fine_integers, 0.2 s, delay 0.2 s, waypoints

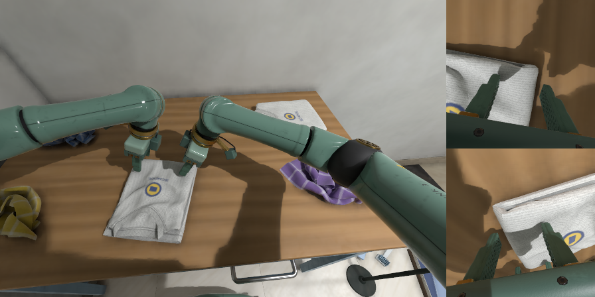R 492 110 839, -4 47 -88, -99 11 10, 55. L 507 247 839, -6 33 -94, 99 -11 -10, 54. Base. Head 0 50. Camera 178 0 1285, 64 0 -77, 0 -100 0
49218,11035,83861,-18393,20997,5671,5488,50709,24748,83884,-21267,-18720,-2545,5441,0,0,0,-13,8738

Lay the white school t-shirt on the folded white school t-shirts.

49618,10834,81461,-18390,21003,5680,5489,50708,24348,81284,-21269,-18716,-2539,5391,-8,35,-3,20,8723
